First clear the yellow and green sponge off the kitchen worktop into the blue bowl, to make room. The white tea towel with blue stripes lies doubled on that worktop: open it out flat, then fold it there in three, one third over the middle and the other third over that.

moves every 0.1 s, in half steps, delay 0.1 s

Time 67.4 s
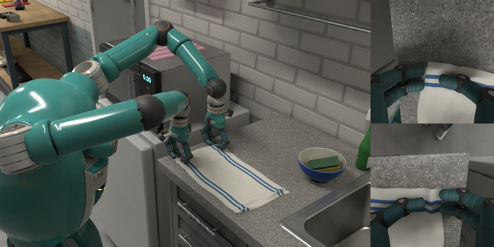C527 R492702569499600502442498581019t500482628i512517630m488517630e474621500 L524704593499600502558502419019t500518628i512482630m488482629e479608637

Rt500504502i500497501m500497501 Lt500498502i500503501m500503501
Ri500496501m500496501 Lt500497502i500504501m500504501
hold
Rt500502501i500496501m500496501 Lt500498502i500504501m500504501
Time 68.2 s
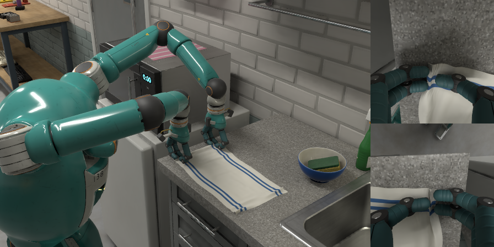C527 R492702569499600502442498582004t500488628i512510629m488510629e474621500 L524704593499600502558502419008t500513628i512488629m488487629e479608637

Rt500502501i500497501m500496501 Li500503502m500503502
Rt500503501i500497501m500496501 Lt500498502i500503502m500503502
Rt500498501i500496501m500499501 Lt500498502i500504501m500504501
Ri500496501m500501501 Lt500498502i500504501
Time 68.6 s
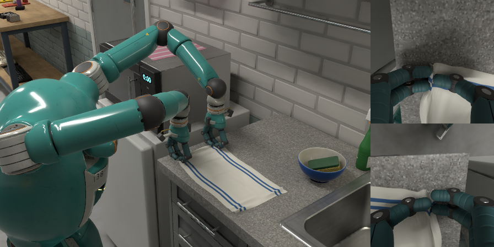C527 R492702569499600502442498581000t500490628i512506630m488506630e474621500 L524704593499600502558502419001t500509628i512492630m488491629e479608637

Ri500496501 Lt500498502i500504501m500504501
Ri500496501 Lt500500501i500504501
Rt500502500i500501500m500499500 Lt500503501i500504501m500504501
Rt500505499i500499499m500497499 Li500504501m500504501
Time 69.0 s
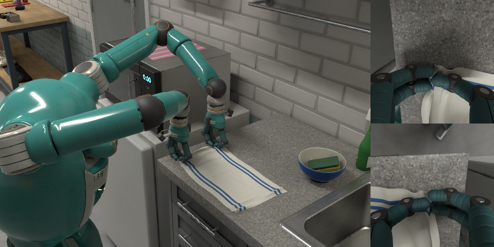C527 R492702570499600502442498581000t500488628i512502630m488506630e474621500 L524704593499600502558502419000t500508628i512494630m488493630e479608637

Rt500507498i500498498m500495498 Li500504501m500504501
Li500504501m500504501
Rt500505498 Lm500504501
Ri500496499 Li500500501m500504501
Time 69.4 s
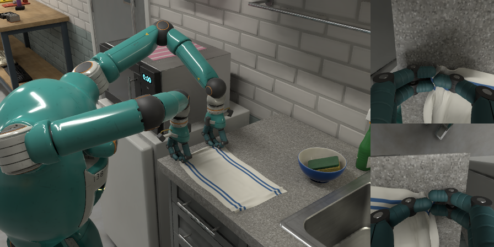C527 R492702569499600502442498582000t500491628i512503629m488504629e474621500 L524704593499600502558502419000t500511628i512497630m488496630e478608638

Lt500498500i500501500m500501500
Lt500495498i500503498m500502498
Lt500494498i500505498m500504498
Li500505498
R500506500 Lt500495498
R500496500 L500500502e498492498
R498480502t500505498 L497486504
R495454503i500496498 L493460503
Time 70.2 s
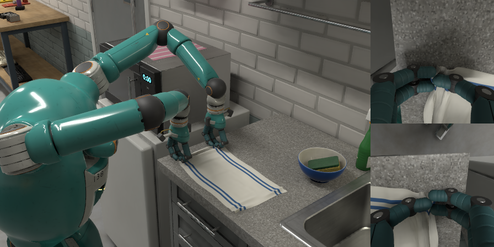C527 R492702569499600501442498581000t500491628i512503630m488504629e474621500 L524704593499600502558502419000t500510628i512497630m488497629e478607637

R492434501502500498500m500496499 L490434500500500502500
R495418495507500497500m500496498 L490416498499500506500t500494497
R498412489507500495500 L493408495498500510500i500505497
R501412486507500495500t500505497i500495498m500496498 L496408491498500512500e486470498
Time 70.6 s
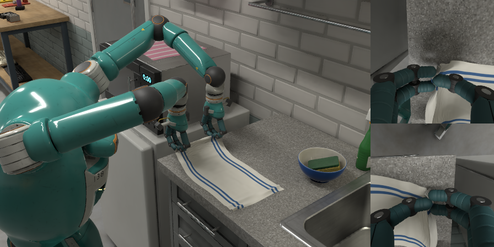C527 R491689569500600504442497581000t500491628i512503630m488504630e473613497 L522691593497600501558503419000t500510628i512497630m488498630e474603640

R500420488507500495500 L494418491498502510500i500506497m500504498e489470494
R499442492507500497500 L495440493499502508500
R499464496 L497462495
R500486498 L498486500499500504500
